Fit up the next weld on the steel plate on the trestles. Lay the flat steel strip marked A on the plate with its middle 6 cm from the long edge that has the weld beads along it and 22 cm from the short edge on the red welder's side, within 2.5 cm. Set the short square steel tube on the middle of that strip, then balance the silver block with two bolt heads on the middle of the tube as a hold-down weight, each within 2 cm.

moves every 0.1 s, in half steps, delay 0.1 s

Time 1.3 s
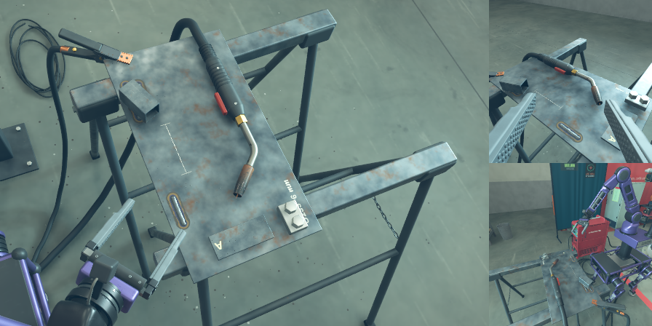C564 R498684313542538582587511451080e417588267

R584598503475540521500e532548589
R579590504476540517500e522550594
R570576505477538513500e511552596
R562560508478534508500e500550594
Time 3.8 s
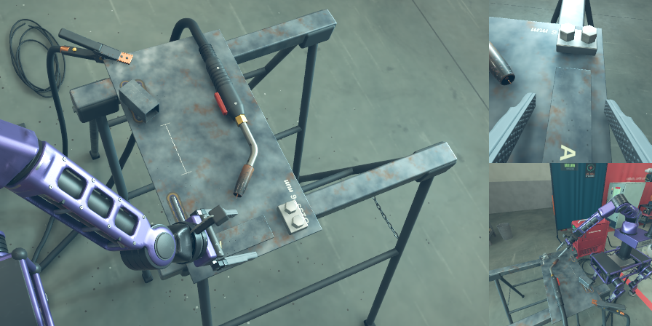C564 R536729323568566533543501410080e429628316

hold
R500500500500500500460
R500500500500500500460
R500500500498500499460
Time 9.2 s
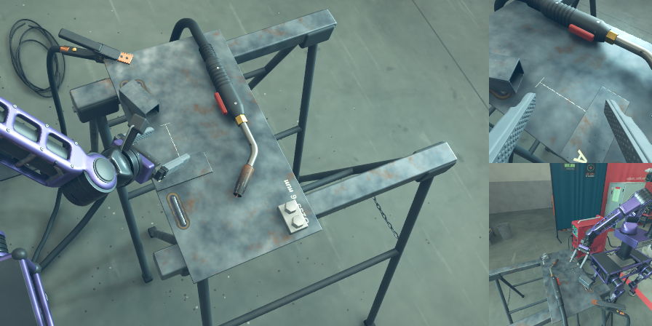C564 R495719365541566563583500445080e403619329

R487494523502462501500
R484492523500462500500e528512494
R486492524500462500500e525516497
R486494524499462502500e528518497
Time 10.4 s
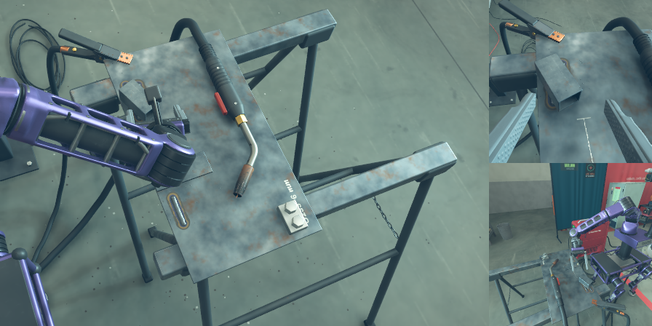C564 R487715380481567572597500525080e421630324

R487494523500462500500e531544496
R487492523500462500500e528548497
R485492522502464501500
R485494522502466501500
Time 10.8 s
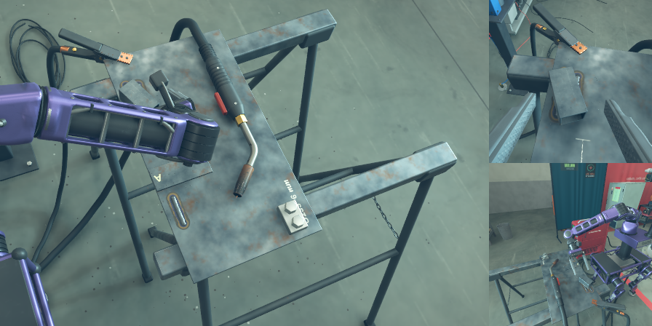C564 R484713385462567564586500551080e428639323

R490496520502472501500
R493496512500480500500
R495498506500488500500
hold
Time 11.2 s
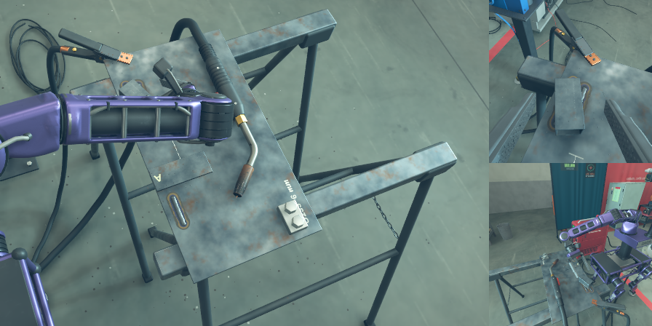C564 R482712388450567556575500566080e434648320

hold
hold
R494514508
R486530514
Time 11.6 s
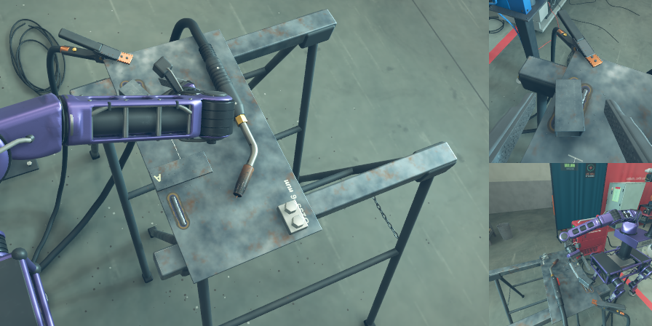C564 R482712388450566555574500567080e435650320

R481548518
R482556516
R487548513
R493532509
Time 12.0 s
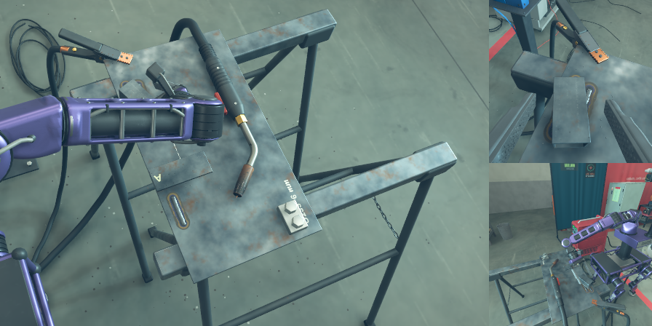C564 R478722392449566555574501567080e434653322

R495520506
R498512503
R499506502
hold
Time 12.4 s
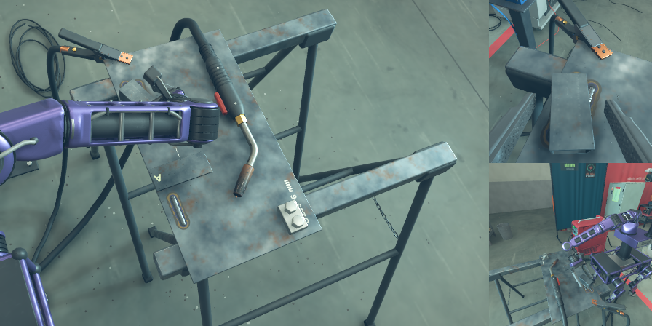C564 R477726393450566555574500567080e434656322

hold
R498500499500500500460
R500500500500500500460
R500500500500500500460
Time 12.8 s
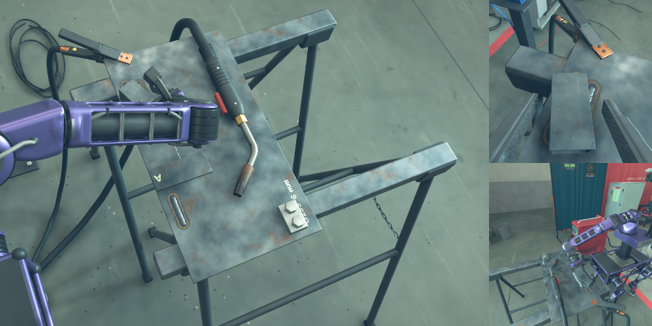C564 R477726393450566555574500567067e434656322

R500500500500500500460
R500500500500500500460
R500500500500500500490
R500498500500500500490
R501482498500502500490
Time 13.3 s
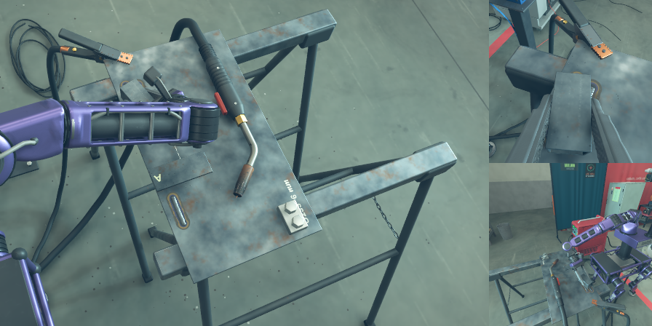C564 R477726393450566556574500567040e434656322

R504466495500508500500e484468510
R510458490500518500500
R515464484500526500500
R515474481500524500500
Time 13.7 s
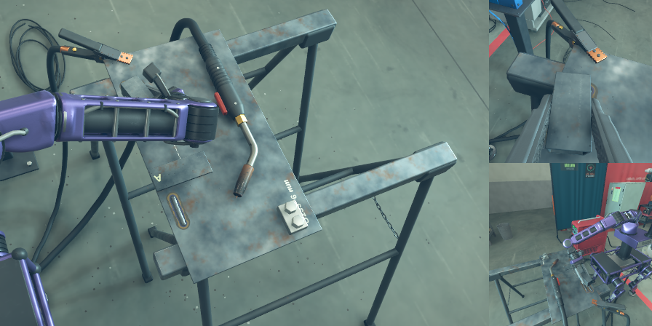C564 R478721392453566559579500562040e430650324

R510484487500516500500
R505494494500508500500
hold
hold
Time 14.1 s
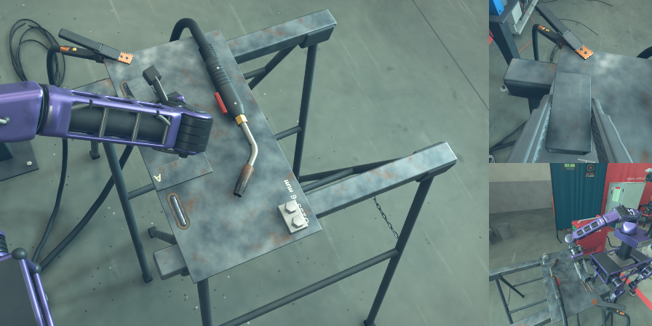C564 R480718389461566564586500551040e427642325

hold
R504498495500506500500
R507498491500514500500
R512498484500524500500
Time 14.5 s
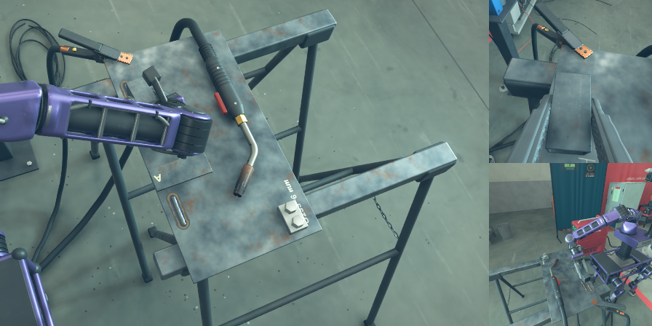C564 R480718389463566565587500549040e427641325

R518498481500532500500
R519498476498534499500e472464506
R519498476498534499500e469468506
R520498475500536500500
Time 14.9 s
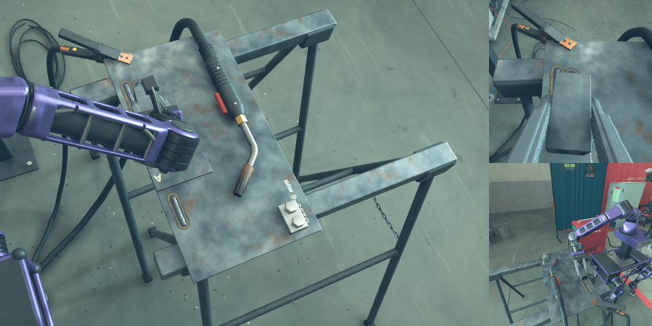C564 R484718385477566571595500530040e422634326

R523498475500536500500
R520498475500536500500
R519500476498536499500
R520498475498536499500
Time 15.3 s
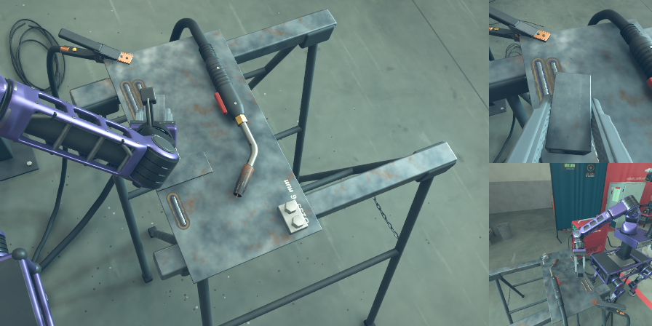C564 R488718380497566575600500504040e417627326

R520498475500536500500e472480506
R520498475500536500500
R519500476500536500500
R521498473500536500500
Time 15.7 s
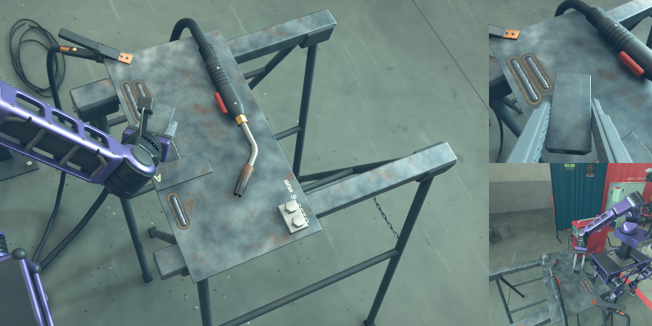C564 R492718375517566573597500477040e411623327

R521498473500536500500
R520498475498536499500
R519498476498536499500e470492509
R520498475500538500500
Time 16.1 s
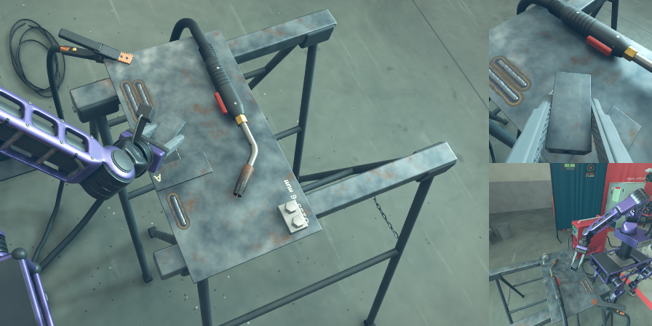C564 R496718369536567566588500452040e406619327

R518500474500536500500
R518498474500536500500
R518498474498536499500
R518500474498536499500
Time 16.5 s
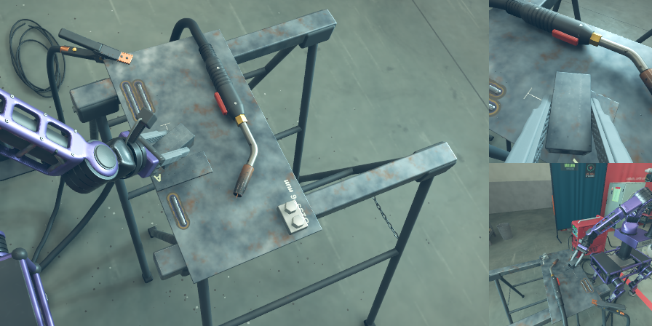C564 R501718364552567553571501430040e401618329

R520504475501536498500
R517514478501534498500
R513526480500528500500
R508528486500518500500
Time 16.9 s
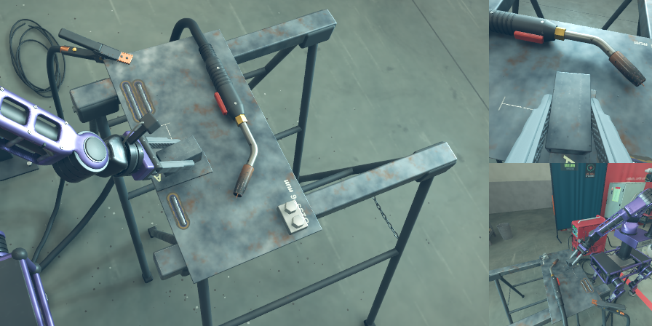C564 R505720358564567538551500414040e397620332

R505528494
R501520498
R500514500
hold
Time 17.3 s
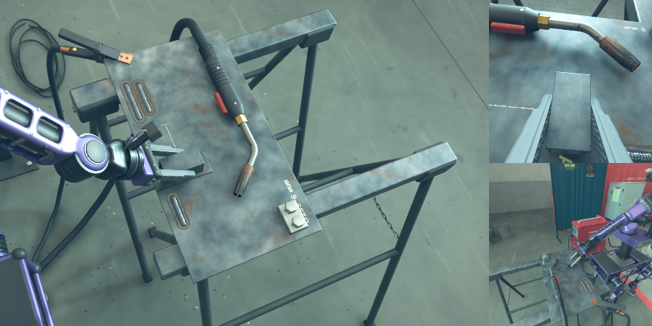C564 R506726357567567533543501410040e397626335

hold
R500500500500500500500
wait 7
R500498500500500500516
R500500500
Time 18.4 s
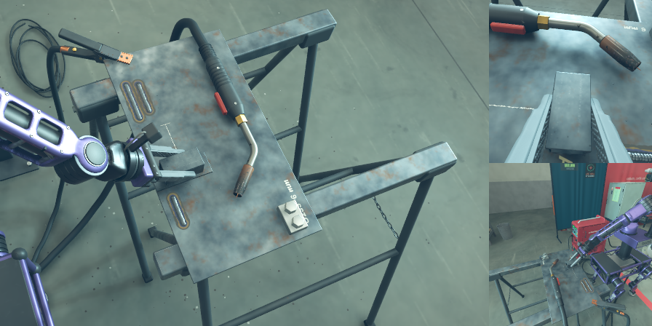C564 R506726357567566533543501410040e396626335

hold
hold
R500500500500500500524
R494492498
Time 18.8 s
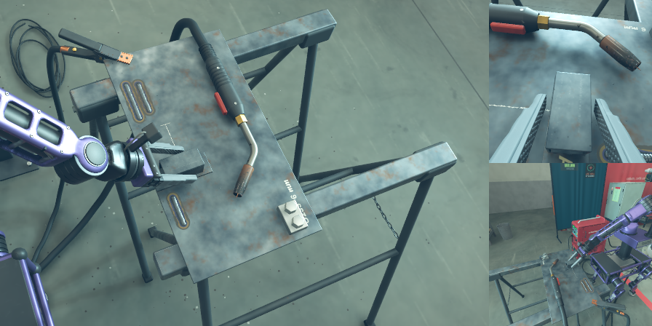C564 R506726357567566533543501410056e397626335

R488478496497500500500
R487456487
R490434477
R518438468
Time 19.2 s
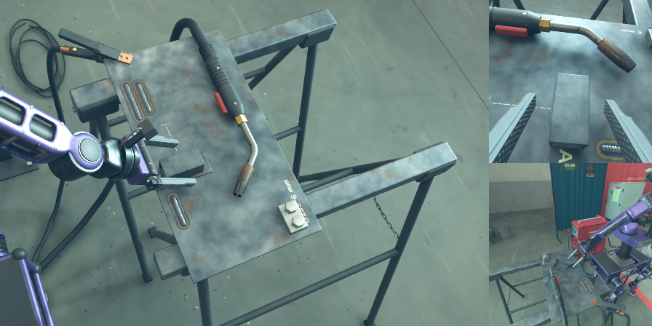C564 R504721355567567532544500410080e395621333

R557464463
R585490463
R593500463503500500500
R591504465
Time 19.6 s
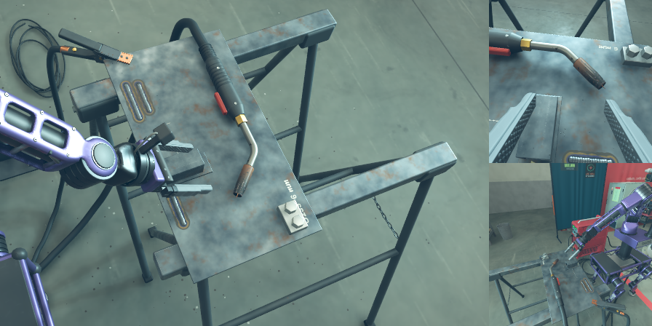C564 R514712348567566532543500410080e403614325

R594504465501500498500e574528474
R594502465
R593506466501500498500
R591504465
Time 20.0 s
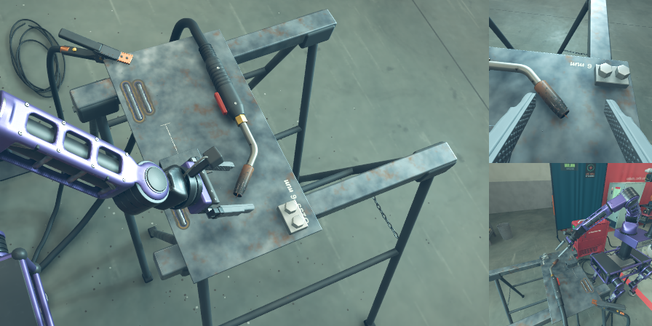C564 R534713340568566533543500410080e420619318

R586504469501500498500
R569502473
R549500483
R527500491
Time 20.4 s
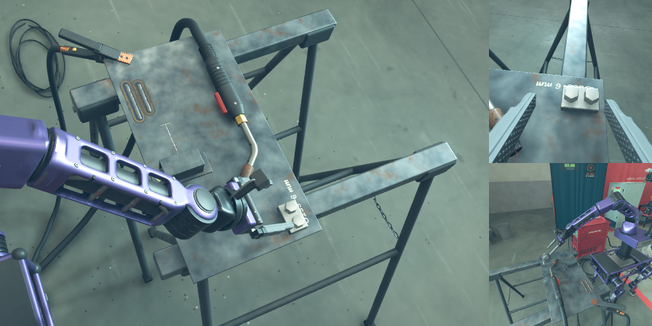C564 R552713333569565533543500410080e434626309

hold
hold
hold
hold
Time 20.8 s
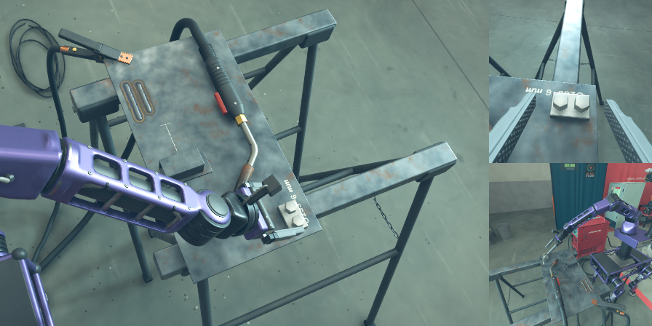C564 R555713332569565533543500410080e436628308

R510514503e505520507
R521530506
R527548511
R527552511
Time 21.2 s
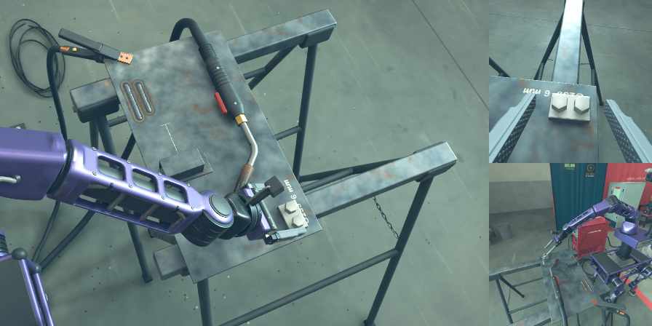C564 R557717332569565533543500410080e438632308

R519548508
R511532506
R506518505
R503514502
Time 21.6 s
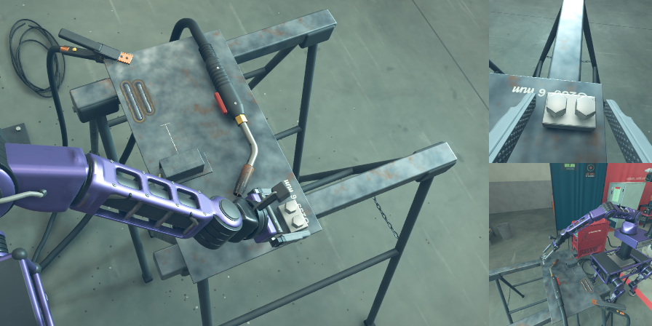C564 R562726334569565533543500410080e442641308

hold
hold
hold
R502500501500500500460
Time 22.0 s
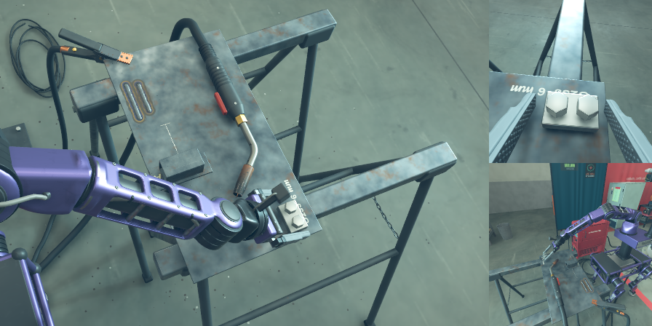C564 R562728334569565533543500410080e443642307

R502500501500500500460
R501500498500500500460
R500500500500500500460
R500500500500500500490
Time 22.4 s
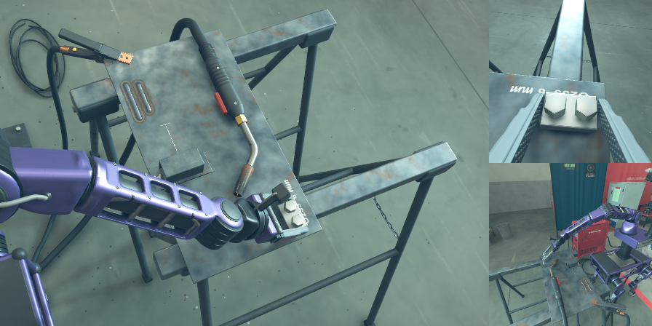C564 R562728334569565533543500410061e443642307

R500500500500500500490
R500490500500500500490
R500474500
R493448502
R482426506e471446510
R474424510
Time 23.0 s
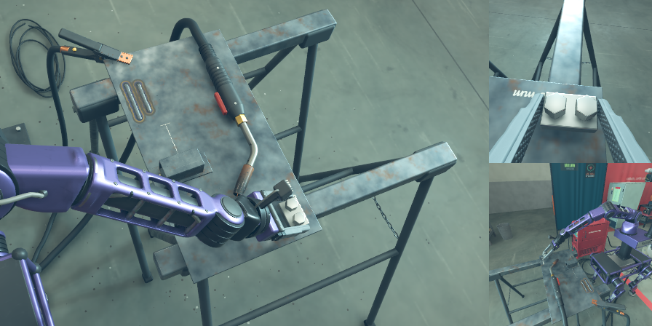C564 R562723334569565533543500410061e442639307

R471444510
R479470507
R492486504
hold
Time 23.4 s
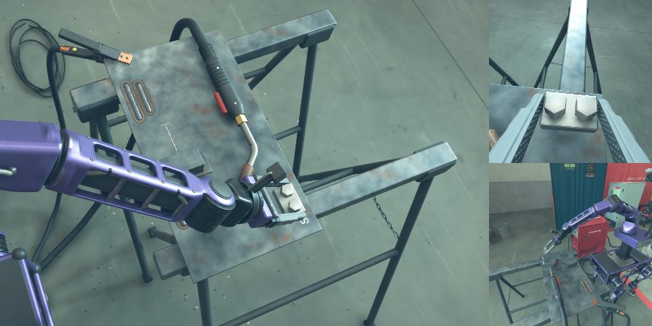C564 R556711336569565533543500410061e436629309

hold
hold
R482498506
R462498513
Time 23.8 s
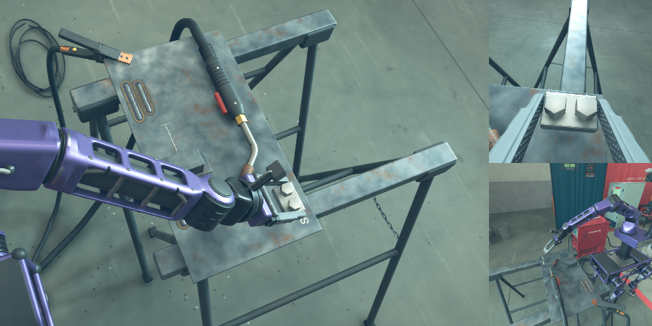C564 R556711336569565533543500410061e435628309

R437496524
R421498529e442468535
R410496533
R407496534
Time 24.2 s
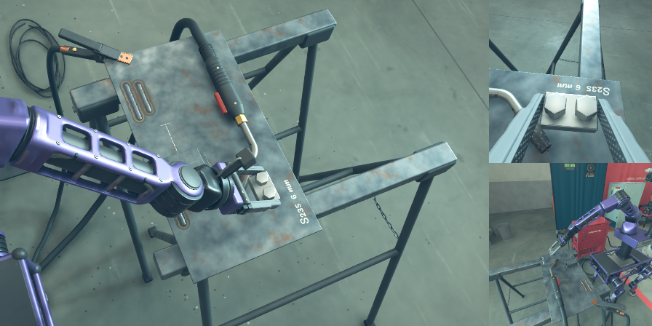C564 R542711342569565533543500410061e427622314

R406496532
R406498535
R407498537
R410502533500500497500
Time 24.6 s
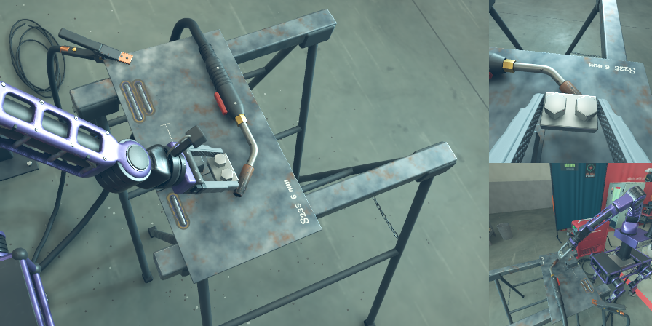C564 R522711350569565533543501410061e411617323

R421510529
R436520523
R462524513
R483522505
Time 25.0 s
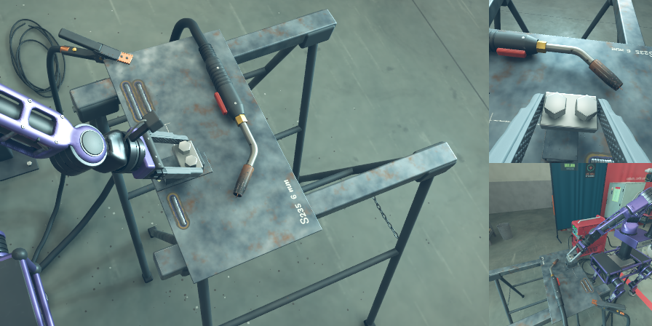C564 R507714356569564533543500410061e395618331

R496516502
R499510502500498500500
R500504500
hold
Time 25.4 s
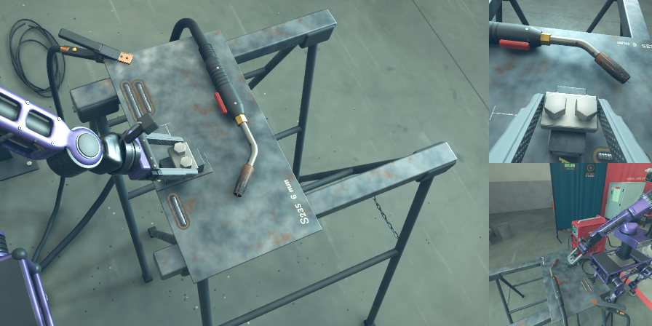C564 R506717357569564534544500410061e394621333

hold
R500498500
hold
hold
hold
R500498500
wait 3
R500500500500500500519
hold
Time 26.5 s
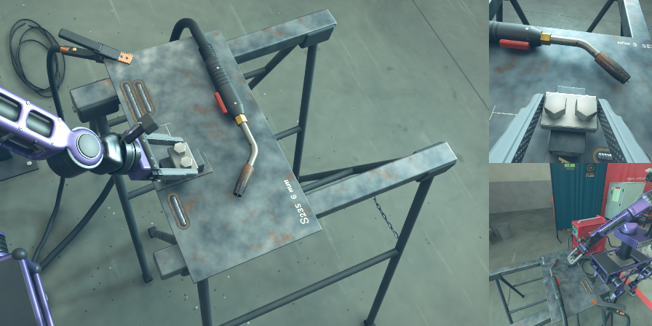C564 R506717357569564534544500410061e394621333

hold
hold
R498498499
R489484494
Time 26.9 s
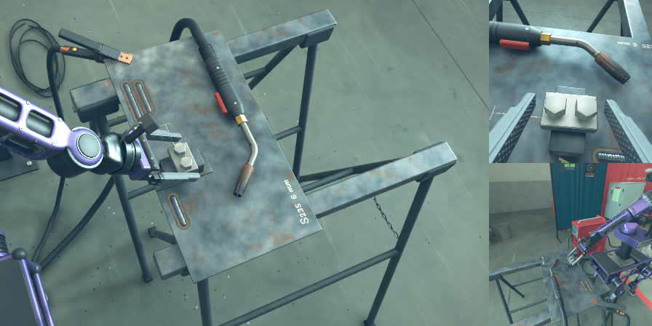C564 R506717357569564534544500410080e394621333

R479464488
R462440480
R449424475
R441420471
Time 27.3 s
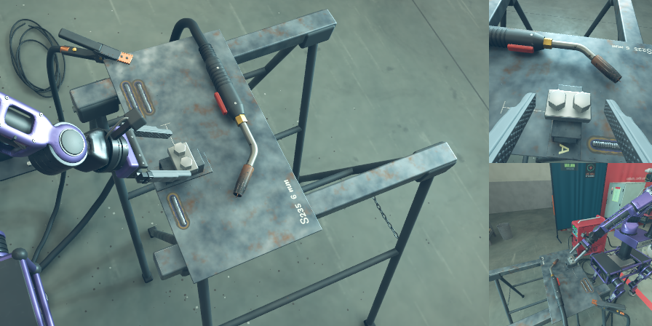C564 R500707353569564534544500410080e389613329

R444428471
R455446477
R471466485
R487486494
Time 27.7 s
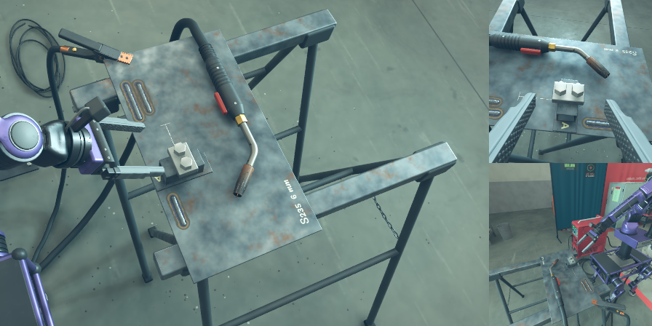C564 R489694348569564534544500410080e379598317

R497496498
hold
hold
hold
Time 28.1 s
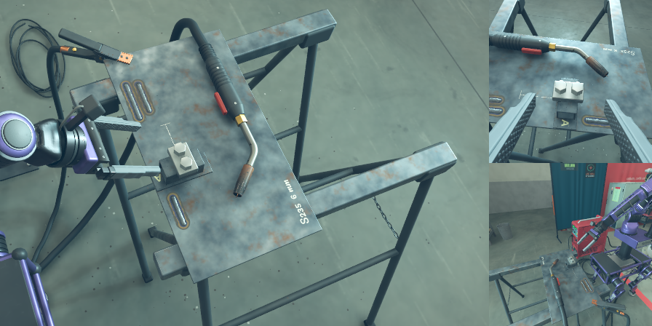C564 R488693348569564534544500410080e377596315

hold
hold
hold
hold
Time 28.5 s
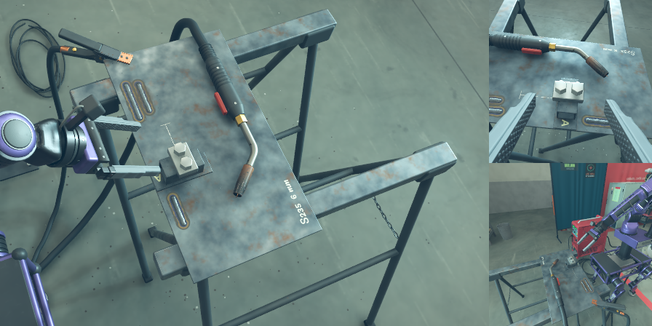C564 R488693348569564534544500410080e377596315

hold
hold
hold
hold
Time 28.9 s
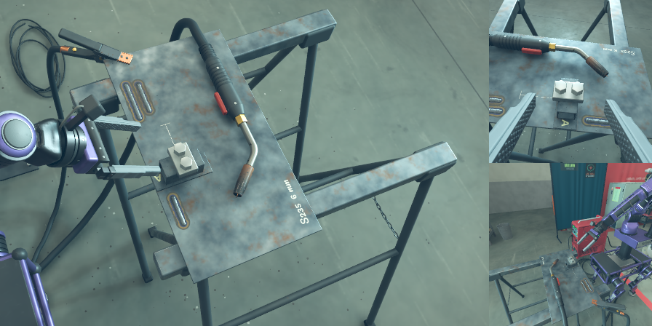C564 R488693348569564534544500410080e377596315

done
